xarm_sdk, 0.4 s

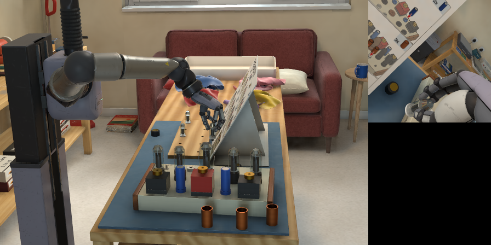R 527 -214 158, 1 0 -100, 99 -17 1, 11, tips 12 28 104, 20 51 105, 5 51 105, -8 36 47. Base. Camera 669 -1846 718, -13 94 -31, 99 13 -3
arm.set_servo_cartesian([526.6, -214.5, 158.3, 179.7, -0.3, 80.2])
arm.set_gripper_position(114)
arm.move_thumb(12.5, 27.7, 103.8)
arm.move_index(20.3, 51.2, 105.1)
arm.move_middle(4.9, 51.0, 105.0)
arm.move_ring(-8.4, 35.6, 47.3)
base.move(0.0, 0.0, 0.0)

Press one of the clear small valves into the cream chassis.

arm.set_servo_cartesian([578.3, -300.3, 145.1, 179.2, -0.3, 80.2])
arm.set_gripper_position(0)
arm.move_thumb(14.8, 44.0, 97.7)
arm.move_index(18.7, 42.5, 102.0)
arm.move_middle(4.3, 42.4, 101.2)
arm.move_ring(-8.4, 35.7, 47.3)
base.move(0.1, 0.0, 0.0)
